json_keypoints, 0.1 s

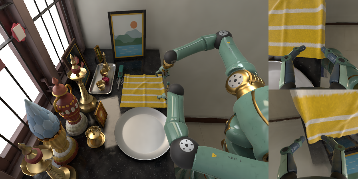R 298 -437 40, 14 -26 -95, 99 0 15, 30, tips 0 -21 97, 0 20 97. L 298 -263 40, 12 -50 -86, -99 0 -14, 30, tips 0 21 96, 0 -20 97. Camera 421 257 644, 4 -69 -72, -100 -4 -1
{"right": {"points": [280.7, -405.1, 154.6, 272.8, -436.5, 36.4, 322.4, -436.5, 43.7], "thumb": [0.0, -21.1, 96.5], "index": [0.0, 19.9, 97.0]}, "left": {"points": [283.6, -202.7, 142.5, 273.7, -262.8, 36.1, 323.2, -262.8, 43.3], "thumb": [0.0, 20.8, 96.1], "index": [0.0, -20.2, 96.8]}}

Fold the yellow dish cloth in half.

{"right": {"points": [312.6, -416.8, 175.7, 310.5, -447.9, 57.1, 359.9, -448.0, 66.9], "thumb": [0.0, -21.5, 96.6], "index": [0.0, 20.9, 96.9]}, "left": {"points": [315.7, -202.3, 163.9, 310.9, -262.3, 57.1, 360.3, -262.5, 66.8], "index": [0.0, -20.4, 96.9]}}
